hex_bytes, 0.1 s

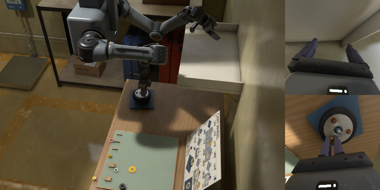R -12 1371 1461, 0 100 0, 28 0 96, 16. L 425 997 1600, 65 71 27, -5 -31 95, 94. Base. Camera 1459, -1 69 73, 100 2 0

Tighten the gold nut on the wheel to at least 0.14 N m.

7FE8018048007FE81AFFF800800800800800800000800800800
